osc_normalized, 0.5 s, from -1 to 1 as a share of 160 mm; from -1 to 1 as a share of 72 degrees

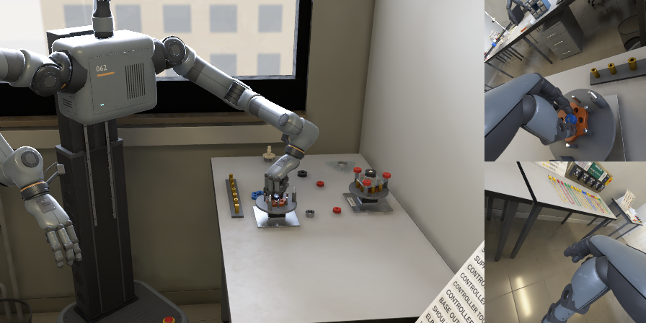R 442 -405 158, 0 0 -100, 100 0 0, 96, tips 17 -13 122, 29 106 123, 6 107 125, -18 107 121. L 522 296 85, 3 3 -100, 12 99 4, 5, tips 16 -30 124, 25 -59 125, 6 -44 71, -13 -41 63. Base. Camera 1541 -895 883, -64 65 -40, 71 71 1

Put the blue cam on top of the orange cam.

[0.000, 0.000, 0.000, 0.000, 0.000, 0.000, -1.00, 0.000, 0.000, 0.000, 0.000, 0.000, 0.000, 0.000, 0.000, 0.000, 0.000, 0.000, 0.000, 0.000, 0.000, 0.000, 0.000, 0.000, 0.000, 0.82, -0.003, 0.038, 0.006, 0.005, -0.037, 0.008, 0.000, 0.000, 0.000, 0.000, 0.000, 0.000, 0.000, 0.000, 0.000]
